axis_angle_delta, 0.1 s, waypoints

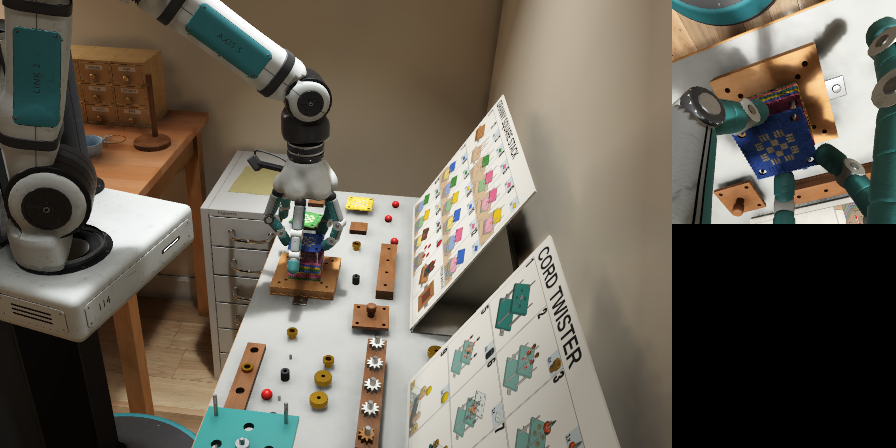R 387 211 85, 0 0 -100, 87 49 0, 54, tips 0 -32 146, 90 -29 145, 20 28 146, -22 31 147, -100 -33 140. Base. Camera 748 -686 658, -28 82 -49, 94 34 3

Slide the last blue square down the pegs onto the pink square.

position: 0.0 0.0 -0.2; rotation: 0.20 -0.14 -0.97 0.5; gripper: 4.0; thumb: 0.0 0.8 -0.2; index: 0.0 0.0 0.0; middle: -0.1 -0.1 0.0; ring: 0.4 -0.9 -0.3; little: 0.0 0.0 0.0
base: 0.1 0.0 0.0
